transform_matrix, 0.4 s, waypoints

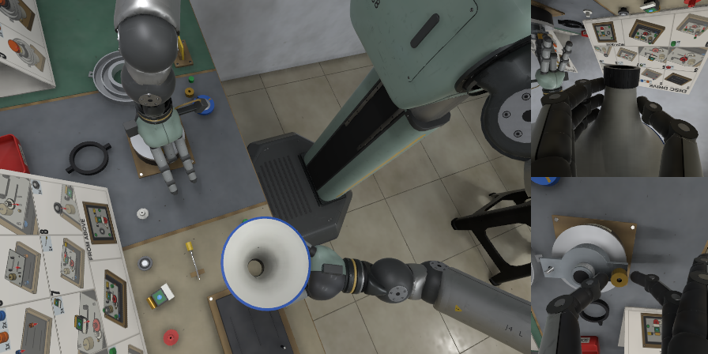R 519 -22 87, 0 0 -100, -18 98 0, 28, tips 0 -24 145, 23 96 135, 0 22 146, -23 102 130. L 427 281 174, 89 -44 -12, 45 89 3, 38, tips 0 29 145, 23 -25 146, 0 -26 146, -23 -33 146. Base. Camera 550 296 766, -30 -26 -92, -92 35 20
right matrix: -0.984 -0.176 -0.004 0.519 -0.176 0.984 0.002 -0.022 0.004 0.003 -1.000 0.087; gripper: 0.028; thumb: 0.000 -0.024 0.145; index: 0.023 0.096 0.135; middle: 0.000 0.022 0.146; ring: -0.023 0.102 0.130
left matrix: -0.089 0.450 0.889 0.427 0.084 0.892 -0.444 0.281 -0.993 0.035 -0.117 0.174; gripper: 0.038; thumb: 0.000 0.029 0.145; index: 0.023 -0.025 0.146; middle: 0.000 -0.026 0.146; ring: -0.023 -0.033 0.146
base: 0.000 0.000 0.000

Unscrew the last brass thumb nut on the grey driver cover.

right matrix: -0.779 0.627 -0.005 0.519 0.627 0.779 0.001 -0.022 0.004 -0.003 -1.000 0.087; gripper: 0.029; thumb: 0.000 -0.025 0.145; index: 0.023 0.100 0.132; middle: 0.000 0.023 0.146
left matrix: -0.087 0.454 0.887 0.427 0.084 0.890 -0.448 0.282 -0.993 0.035 -0.115 0.174; gripper: 0.024; thumb: 0.000 0.020 0.142; index: 0.023 -0.020 0.145; middle: 0.000 -0.018 0.144; ring: -0.023 -0.028 0.146
